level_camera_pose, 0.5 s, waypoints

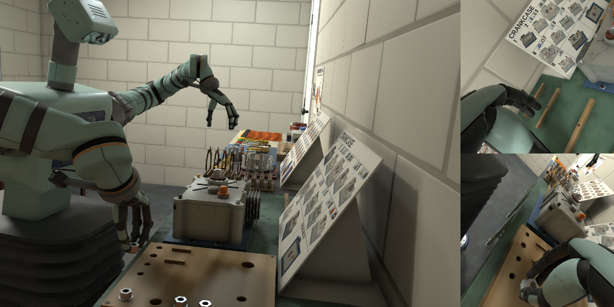R -151 287 662, 0 100 0, 36 0 93, 12, tips 13 27 104, 18 51 105, 3 52 106. L -22 148 1288, 0 100 0, -89 0 46, 66, tips 13 0 105, 20 -79 106, 5 -78 105. Camera 1241, 1 18 98, 100 -6 0
R462572416500600500536500593012t500500500i500500500m500500500 L494537572500600500411500546066t500500500i500500500m500500500

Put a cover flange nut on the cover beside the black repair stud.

R476556432501600500508500600000t499506499i500498500m500495499 L495537572500600500412500547066m501500500
